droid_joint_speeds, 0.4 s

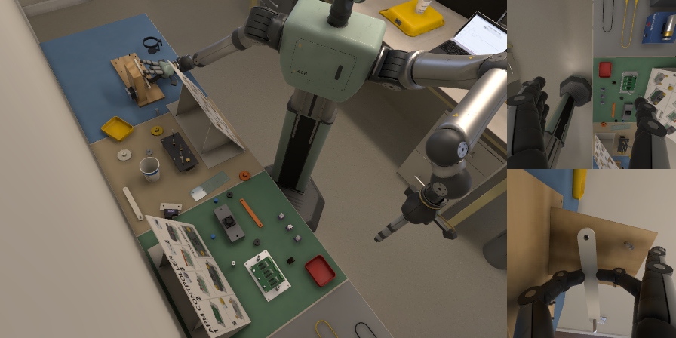R joints -44 21 46 53 10 56 34, 76 -793 945, 82 -58 1, 17 25 95, 14, tips 0 -18 129, 23 88 140, 0 14 130, -23 100 131. L joints 144 35 -144 85 -78 43 -96, 559 363 1327, 0 0 -100, 77 -63 0, 126, tips 0 76 145, 23 -74 147, 0 -74 147, -23 -74 147. Torso joints 899. Base. Camera 1077 73 2160, -52 -14 -84, -38 92 8

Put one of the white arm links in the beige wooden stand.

[0.00, 0.02, -0.01, -0.05, 0.00, 0.04, -0.01, 1.00, 0.000, 0.000, 0.000, 0.000, 0.000, 0.000, 0.000, 0.000, 0.000, 0.000, 0.000, 0.000, 0.00, 0.00, 0.00, 0.00, 0.00, 0.00, 0.00, 0.00, 0.000, 0.000, 0.000, 0.000, 0.000, 0.000, 0.000, 0.000, 0.000, 0.000, 0.000, 0.000, 0.000, 0.000, 0.000, 0.000]
